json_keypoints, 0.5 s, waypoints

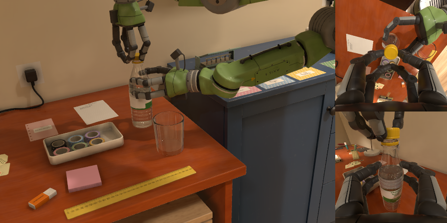R 638 -22 136, 99 0 -11, 0 -100 0, 38, tips 18 -28 145, 18 26 145, -18 33 146, -18 -35 145. L 647 -4 217, 0 -1 -100, -88 47 0, 24, tips 19 19 145, 18 -21 145, -18 -5 145, -18 4 145. Camera 200 905 546, 32 -84 -44, -94 -33 -6
{"right": {"points": [519.0, -21.6, 148.3, 638.4, 7.1, 135.6, 638.2, -51.3, 135.5], "thumb": [18.5, -28.0, 145.5], "index": [18.4, 26.3, 145.4], "middle": [-18.4, 33.1, 145.7], "ring": [-18.4, -35.0, 145.4]}, "left": {"points": [647.7, -3.5, 337.2, 627.9, 6.1, 217.2, 666.5, -14.6, 217.2], "thumb": [18.5, 19.2, 144.9], "index": [18.4, -20.6, 145.3], "middle": [-18.4, -4.7, 144.8], "ring": [-18.4, 4.5, 144.9]}}

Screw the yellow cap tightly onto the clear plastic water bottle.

{"right": {"points": [517.2, -22.3, 145.4, 636.5, -0.8, 132.4, 636.4, -44.3, 132.4], "thumb": [18.4, 1.9, 132.7], "index": [19.4, -14.8, 125.4], "middle": [-17.4, -10.8, 125.9], "ring": [-17.4, 9.0, 128.4]}, "left": {"points": [655.7, -21.0, 335.1, 656.1, -7.0, 215.1, 655.5, -35.7, 215.2], "thumb": [18.4, -10.1, 129.9], "index": [18.4, 21.1, 120.9], "middle": [-18.4, 33.3, 115.8], "ring": [-18.4, -33.8, 114.6]}}
